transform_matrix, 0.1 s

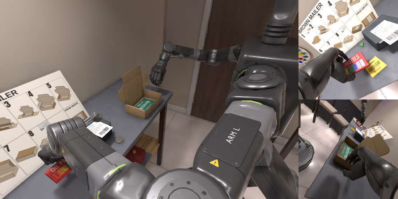R 471 -194 899, 0 14 -99, 2 99 14, 29, tips 15 25 124, 21 69 125, 4 69 125, -13 70 122, -27 72 109. L 490 468 897, 0 0 -100, -100 4 0, 35, tips 15 -12 124, 15 -79 125, 6 -45 62, -10 -42 56, -22 -42 51. Base. Camera 97 631 1364, 40 -74 -55, -88 -48 1
right matrix: -1.000 0.019 0.002 0.471 0.019 0.990 0.137 -0.194 0.000 0.137 -0.991 0.899; gripper: 0.029; thumb: 0.015 0.025 0.124; index: 0.021 0.069 0.125; middle: 0.004 0.069 0.125; ring: -0.013 0.070 0.122; little: -0.027 0.072 0.109
left matrix: -0.042 -0.999 0.001 0.490 -0.999 0.042 0.002 0.468 -0.002 -0.001 -1.000 0.897; gripper: 0.035; thumb: 0.015 -0.012 0.124; index: 0.015 -0.079 0.125; middle: 0.006 -0.045 0.062; ring: -0.010 -0.042 0.056; little: -0.022 -0.042 0.051
base: 0.000 0.000 0.000

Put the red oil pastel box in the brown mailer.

right matrix: -1.000 0.019 0.003 0.472 0.019 0.990 0.138 -0.194 -0.001 0.138 -0.990 0.899
left matrix: -0.033 -0.999 -0.001 0.474 -0.999 0.033 0.001 0.430 -0.001 0.001 -1.000 0.905; gripper: 0.020; thumb: 0.016 -0.034 0.121; index: 0.017 -0.056 0.121; little: -0.021 -0.041 0.052
